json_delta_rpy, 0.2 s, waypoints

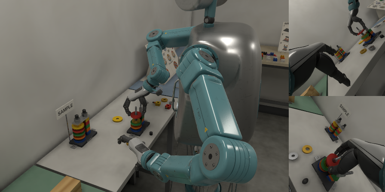R 352 -19 104, 2 1 -100, 96 29 2, 48, tips 15 12 124, 21 76 126, 4 76 126. L 274 250 82, 55 -33 -77, -66 40 -64, 96, tips 15 12 123, 21 -106 124, 4 -106 125. Base. Camera -36 970 710, 30 -85 -44, -94 -33 0

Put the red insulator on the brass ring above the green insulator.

{"right": {"position": {"x": -2.0, "y": 0.1, "z": -4.9}, "grip": 0.35, "thumb": {"thumb_x": 0.5, "thumb_y": 4.9, "thumb_z": -0.5}, "index": {"index_x": -0.2, "index_y": -2.8, "index_z": -0.3}, "middle": {"middle_x": 0.5, "middle_y": -1.4, "middle_z": -0.5}}, "left": {"position": {"x": 0.2, "y": 0.0, "z": 0.9}, "rotation": {"roll": -0.1, "pitch": 0.0, "yaw": 0.9}}, "base": {"forward": -0.4, "left": 0.1, "turn_left": 0.0}}
